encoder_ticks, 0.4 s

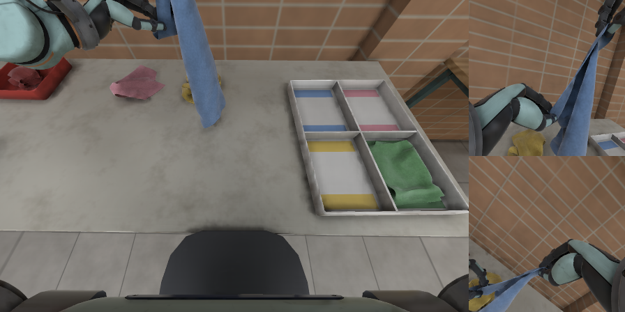R joints 141 30 -70 73 107 -115 116, 546 85 447, 35 6 -94, 94 -8 34, 0, tips 12 38 102, 18 48 105, 4 46 104. L joints 148 88 -135 123 155 14 15, 561 144 291, 23 -86 -46, -96 -13 -24, 0, tips 14 -34 103, 18 -45 105, 3 -46 105. Torso joints 155. Base. Head 0 49. Camera 194 2 445, 46 0 -89, 0 -100 0
3656,2385,1257,2881,3266,739,3364,0,12,38,102,18,48,105,4,46,104,3732,3044,517,3444,3806,2203,2215,0,14,-34,103,18,-45,105,3,-46,105,155,0,0,2048,2048,2602

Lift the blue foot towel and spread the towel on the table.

3657,2386,1258,2880,3267,738,3363,0,14,50,97,17,38,100,3,44,102,3723,3046,522,3445,3801,2205,2215,0,13,-36,103,18,-43,104,3,-46,104,155,0,0,2048,2048,2602
